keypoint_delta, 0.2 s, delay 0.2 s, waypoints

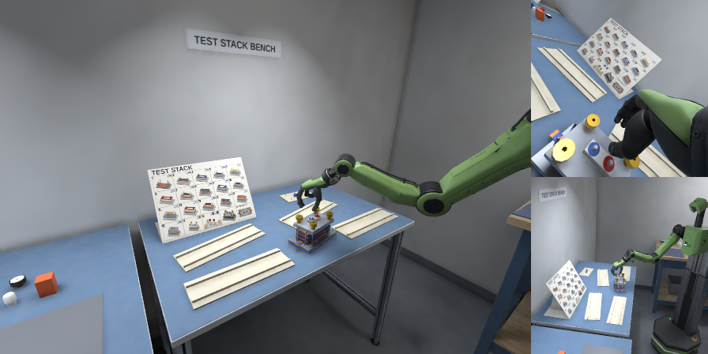R 171 419 867, -7 100 5, -82 -8 57, 35, tips 14 22 124, 24 72 126, 6 72 126, -10 40 66. Base. Camera 559, 0 32 95, 100 -1 0

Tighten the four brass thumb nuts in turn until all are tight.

R520514499536484586529491550t500500500i500501500m500501500r500500500 B500500500
